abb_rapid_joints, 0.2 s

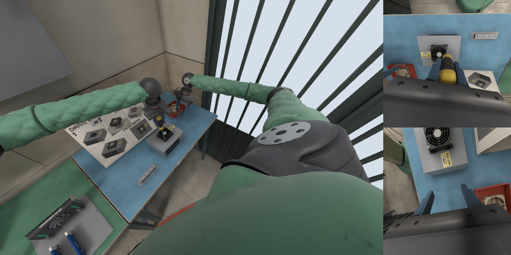R joints 38 64 -46 104 93 -82 -76, 680 -401 164, -11 41 -91, 96 28 1, 66. L joints 82 11 -92 108 80 -89 -80, 584 -201 263, 0 -1 -100, -5 100 -1, 29. Torso joints 877. Base. Head -38 50. Camera 126 -55 771, 50 -39 -77, -62 -79 0
T_ROB_R: MoveAbsJ [37.8,64.1,-46.4,104.5,92.7,-82.2,-76.2], vmax, fine, tool0;
T_ROB_R: g_MoveTo 65.8;
T_ROB_L: MoveAbsJ [81.6,10.6,-91.6,108.2,80.4,-89.1,-79.6], vmax, fine, tool0;
T_ROB_L: g_MoveTo 28.8;
Set_torso [877.1];
Set_base [0.0,0.0,0.0];
Set_head [-38.1,49.9];

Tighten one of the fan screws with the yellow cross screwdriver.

T_ROB_R: MoveAbsJ [37.7,64.1,-46.4,104.4,92.7,-82.2,-76.3], vmax, fine, tool0;
T_ROB_L: MoveAbsJ [80.2,10.2,-90.4,107.6,79.9,-90.8,-53.6], vmax, fine, tool0;
T_ROB_L: g_MoveTo 0.0;
